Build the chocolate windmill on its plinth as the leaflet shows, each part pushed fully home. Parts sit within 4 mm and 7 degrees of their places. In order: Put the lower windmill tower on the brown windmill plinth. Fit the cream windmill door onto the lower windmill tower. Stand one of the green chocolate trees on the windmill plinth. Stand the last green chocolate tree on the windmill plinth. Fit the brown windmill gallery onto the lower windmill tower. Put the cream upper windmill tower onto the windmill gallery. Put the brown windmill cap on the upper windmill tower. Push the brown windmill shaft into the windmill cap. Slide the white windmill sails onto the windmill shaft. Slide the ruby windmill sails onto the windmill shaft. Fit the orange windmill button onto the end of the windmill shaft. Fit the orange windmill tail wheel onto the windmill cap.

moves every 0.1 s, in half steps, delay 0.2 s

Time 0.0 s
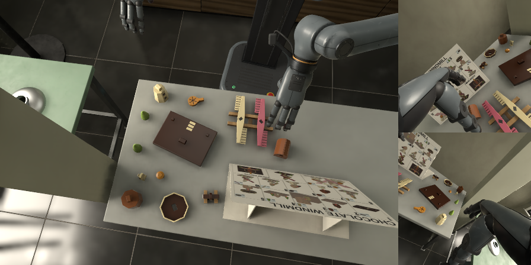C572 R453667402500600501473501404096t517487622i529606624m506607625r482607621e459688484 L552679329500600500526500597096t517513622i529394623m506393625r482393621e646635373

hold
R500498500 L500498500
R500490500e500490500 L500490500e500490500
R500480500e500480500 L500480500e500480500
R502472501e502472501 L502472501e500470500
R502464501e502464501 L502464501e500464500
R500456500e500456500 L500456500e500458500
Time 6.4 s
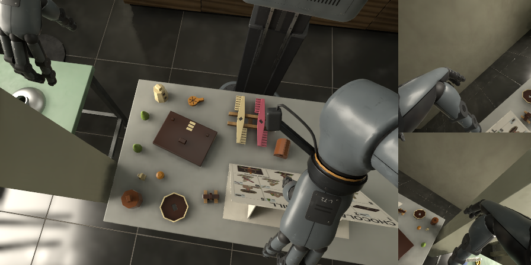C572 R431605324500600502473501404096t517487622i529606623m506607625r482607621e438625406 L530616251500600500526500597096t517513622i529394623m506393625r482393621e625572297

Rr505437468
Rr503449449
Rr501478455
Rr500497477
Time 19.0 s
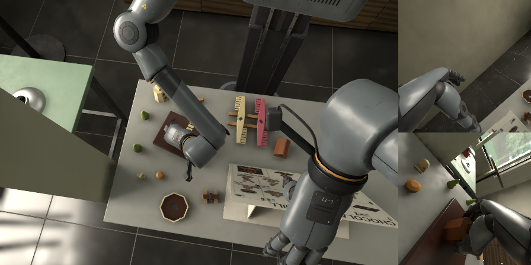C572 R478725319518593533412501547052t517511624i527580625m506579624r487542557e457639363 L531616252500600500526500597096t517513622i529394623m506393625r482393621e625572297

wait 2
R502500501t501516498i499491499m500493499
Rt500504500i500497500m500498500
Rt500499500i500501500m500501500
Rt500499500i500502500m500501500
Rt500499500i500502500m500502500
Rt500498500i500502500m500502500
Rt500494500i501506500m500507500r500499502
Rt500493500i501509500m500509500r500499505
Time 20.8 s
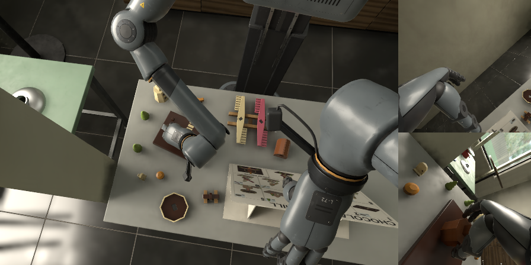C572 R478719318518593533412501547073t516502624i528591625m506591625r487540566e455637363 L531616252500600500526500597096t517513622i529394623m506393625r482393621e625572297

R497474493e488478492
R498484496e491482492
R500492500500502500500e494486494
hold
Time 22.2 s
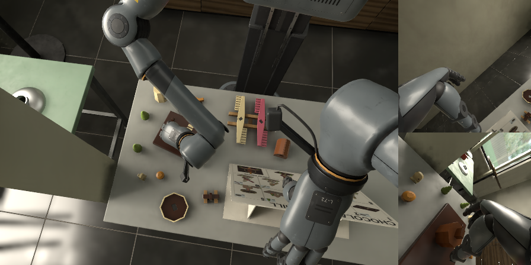C572 R477714317519593533412501548070t516489622i529604624m506547590r487540566e453633361 L531616252500600500526500597096t517513622i529394623m506393625r482393621e625572297

hold
hold
Rm500500499
hold
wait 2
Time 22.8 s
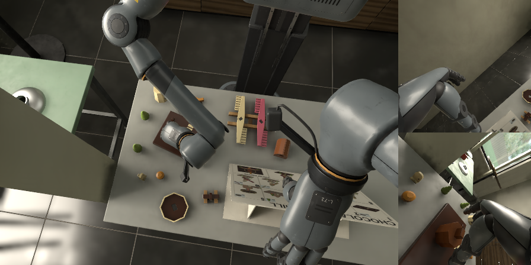C572 R477714317519593533412501548071t516487622i529605624m506544575r487540566e453633361 L531616252500600500526500597096t517513622i529394623m506393625r482393621e625572297

R489496502491488489500t500512502i499495501
R475492505478474475500t500517502i499489501
R463490509469466467500t500516501i499489501
R457486510464460461500t500511500i499488500
R454484507459456458500t500511500i499489500
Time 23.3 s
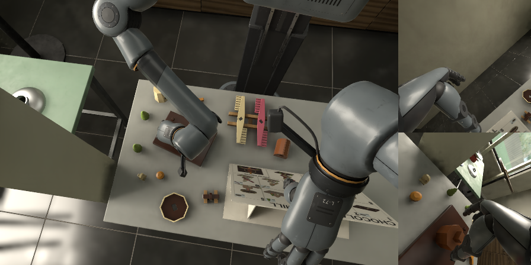C572 R473713317528593524407520532051t517502624i528594625m506544575r487540566e444627371 L531616251500600500526500597096t517513622i529394623m506393625r482393621e625572297

R452484506457454456500i499489500
R452486506456452454500t500507500i499489500
R455488506458452452500t500503500i499496500e477426576
R456488504460456456500i499496500e487434551
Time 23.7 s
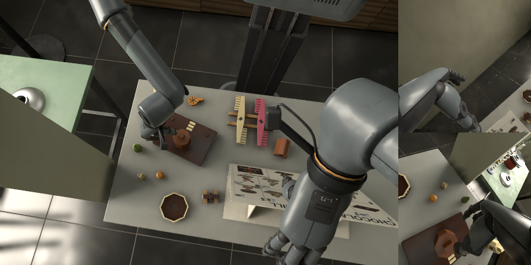C572 R463710318556582510420557483031t517514624i526579625m506544575r487540566e433612393 L530616252500600500526500597096t517513622i529394623m506393625r482393621e625572296

R457488502462460460500t500501500
R458490501466464465500t500498500i500499500
R460492499468466469500t500503499i499494499m500500499e501504513
R462492499468468469500t500502500i500499500m500499500e505538513
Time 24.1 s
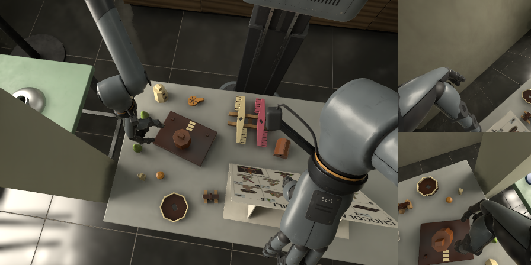C572 R456707319573568510445567449030t517514624i526577625m506544575r487540566e431602400 L530616252500600500526500597096t517513622i529394623m506393625r482393621e625572297

R467492499465466469500m500499500e512564518
R466490496459466472500m500500501e517572511
R468492493453472487500m500501500
R476496489449484507500
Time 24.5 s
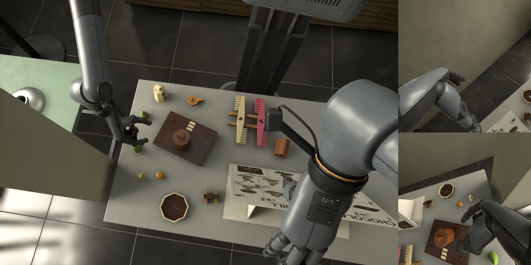C572 R448704317584553513478555419027t517516624i526576625m506543575r487540566e434614403 L531616252500600500526500597096t517513622i529394623m506393625r482393621e625572297

R487498484446500526500
R495500482444512540500
R499500480443520546500
R501504477443522546500
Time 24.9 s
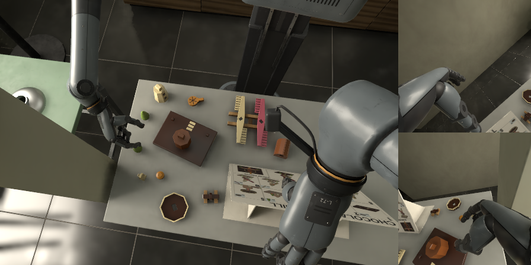C572 R444704313573568492472519406027t517516624i526576625m506544575r487540566e436617412 L530616251500600500526500597096t517513622i529394623m506393625r482393621e625572297

R501506477443522546500
R500506476444520544500e595618567
R498506477448520545500e626636549
R501508477455522545500e647636522
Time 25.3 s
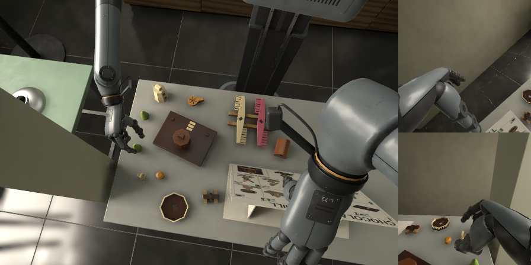C572 R443705306540575447461461417027t517516624i526576625m506544575r487540566e448633426 L530616252500600500526500597096t517513622i529394623m506393625r482393621e625572297

R504512476470524545500e631604499
R510514471490526547500e577556489
R512510465510526543500e496506488
R514506466523526535500e421458481
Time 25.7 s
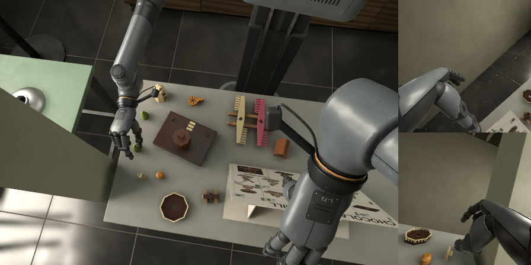C572 R443707300504572431465436431027t517516624i526576625m506544575r487540566e473654428 L531616252500600500526500597096t517513622i529394623m506393625r482393621e625572297

R512510472531526529500e400444462
R512512475539528529500e419458438
R514516468550534534500e457492418
R517518464556538538500e498528400
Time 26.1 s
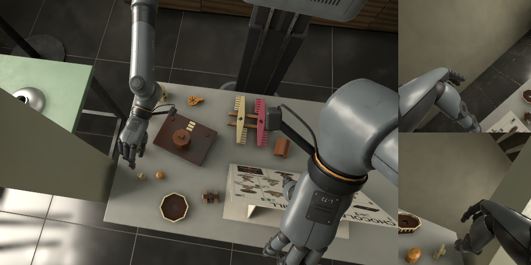C572 R444710294473584453464446424027t517516624i526576625m506544575r487540566e456646420 L530616252500600500526500597096t517513622i529394623m506393625r482393621e625572297

R521518459558538539500e528546384
R520520460556536535500
R513524463550534534500
R509528470541528528500
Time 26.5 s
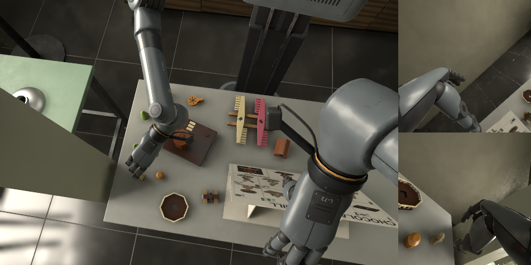C572 R446715288442582501454468417027t517516624i526576625m506544575r487540566e460654396 L531616252500600500526500597096t517513622i529394623m506393625r482393621e625572297

R506528477528520519500
R502526487518512512500
R498520496
R497514501
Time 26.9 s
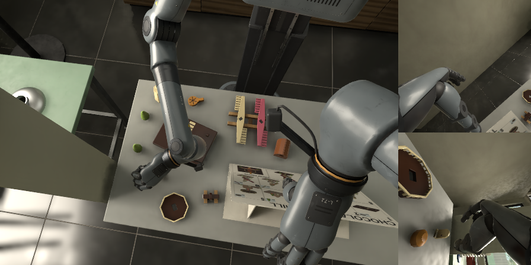C572 R446720285434571523447477418027t517516624i526576625m506544575r487540566e471656377 L531616251500600500526500597096t517513622i529394623m506393625r482393621e625572297

hold
hold
R500500500500500500500
hold
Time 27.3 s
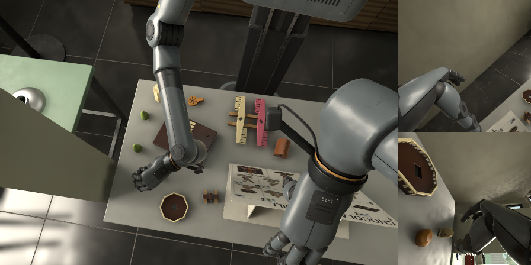C572 R446722285433571524447477419027t517516624i526576625m506544575r487540566e471657376 L530616252500600500526500597096t517513622i529394623m506393625r482393621e625572297

hold
hold
R497516501
R493532503
R491540503499500502500
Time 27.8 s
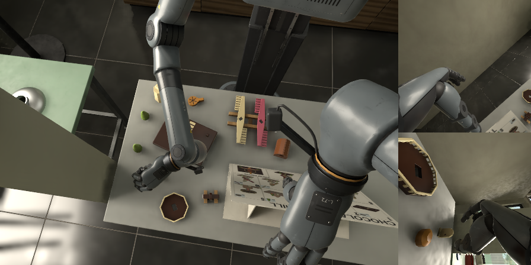C572 R446724285433571524447477419027t517516624i526576625m506544575r487540566e472657376 L531616252500600500526500597096t517513622i529394623m506393625r482393621e625572297

R491540503
R493532503
R495518504
R498508503
